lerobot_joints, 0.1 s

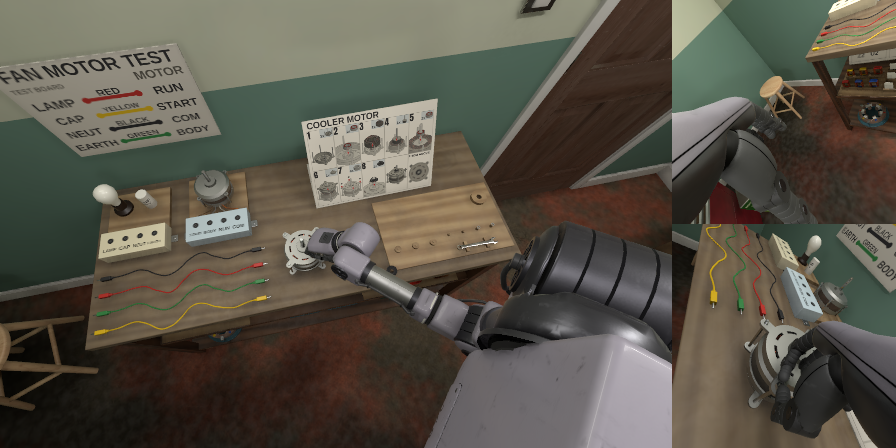R joints -14 4 98 11 -48 -11, 390 -277 78, -1 1 -100, 99 16 -1, 0, tips 16 36 108, 22 55 110, 5 45 63, -12 43 56, -28 41 51. L joints -52 49 123 -4 -37 58, 265 415 198, 0 0 -100, -99 -14 0, 96, tips 15 12 123, 26 -105 124, 5 -106 125, -16 -106 122, -40 -102 103. Torso joints 662. Base. Head -57 65. Camera 193 -51 953, 23 -35 -91, -84 -54 0
{"right_j1.pos": -13.8, "right_j2.pos": 4.4, "right_j3.pos": 97.9, "right_j4.pos": 11.4, "right_j5.pos": -48.2, "right_j6.pos": -11.2, "right_grip.pos": 0, "right_thumb_x.pos": 16.3, "right_thumb_y.pos": 35.6, "right_thumb_z.pos": 108.4, "right_index_x.pos": 21.6, "right_index_y.pos": 54.8, "right_index_z.pos": 109.8, "right_middle_x.pos": 5.0, "right_middle_y.pos": 44.8, "right_middle_z.pos": 63.1, "right_ring_x.pos": -11.8, "right_ring_y.pos": 42.6, "right_ring_z.pos": 55.6, "right_little_x.pos": -27.8, "right_little_y.pos": 40.6, "right_little_z.pos": 51.3, "left_j1.pos": -52.2, "left_j2.pos": 49.1, "left_j3.pos": 122.7, "left_j4.pos": -3.7, "left_j5.pos": -37.3, "left_j6.pos": 58.5, "left_grip.pos": 100, "left_thumb_x.pos": 15.0, "left_thumb_y.pos": 12.0, "left_thumb_z.pos": 123.1, "left_index_x.pos": 25.9, "left_index_y.pos": -105.5, "left_index_z.pos": 124.4, "left_middle_x.pos": 5.0, "left_middle_y.pos": -106.2, "left_middle_z.pos": 125.3, "left_ring_x.pos": -16.1, "left_ring_y.pos": -106.3, "left_ring_z.pos": 121.7, "left_little_x.pos": -39.7, "left_little_y.pos": -102.0, "left_little_z.pos": 103.2, "t1.pos": 662.0, "forward.pos": 0.0, "left.pos": 0.0, "turn_left.pos": 0.0, "pan.pos": -57.0, "tilt.pos": 65.0}

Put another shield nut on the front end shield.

{"right_j1.pos": -14.4, "right_j2.pos": -3.1, "right_j3.pos": 93.8, "right_j4.pos": -17.2, "right_j5.pos": -44.7, "right_j6.pos": 23.8, "right_grip.pos": 0, "right_thumb_x.pos": 16.6, "right_thumb_y.pos": 43.1, "right_thumb_z.pos": 105.4, "right_index_x.pos": 21.5, "right_index_y.pos": 47.3, "right_index_z.pos": 105.8, "right_middle_x.pos": 5.0, "right_middle_y.pos": 44.9, "right_middle_z.pos": 63.1, "right_ring_x.pos": -11.7, "right_ring_y.pos": 42.7, "right_ring_z.pos": 55.5, "right_little_x.pos": -27.6, "right_little_y.pos": 40.7, "right_little_z.pos": 51.2, "left_j1.pos": -52.1, "left_j2.pos": 48.8, "left_j3.pos": 122.8, "left_j4.pos": -3.5, "left_j5.pos": -37.4, "left_j6.pos": 58.0, "left_grip.pos": 100, "left_thumb_x.pos": 15.0, "left_thumb_y.pos": 11.9, "left_thumb_z.pos": 123.1, "left_index_x.pos": 25.9, "left_index_y.pos": -105.4, "left_index_z.pos": 124.4, "left_middle_x.pos": 5.0, "left_middle_y.pos": -106.2, "left_middle_z.pos": 125.3, "left_ring_x.pos": -16.1, "left_ring_y.pos": -106.3, "left_ring_z.pos": 121.7, "left_little_x.pos": -39.7, "left_little_y.pos": -102.0, "left_little_z.pos": 103.2, "t1.pos": 661.9, "forward.pos": 0.1, "left.pos": 0.1, "turn_left.pos": 0.0, "pan.pos": -57.0, "tilt.pos": 65.0}
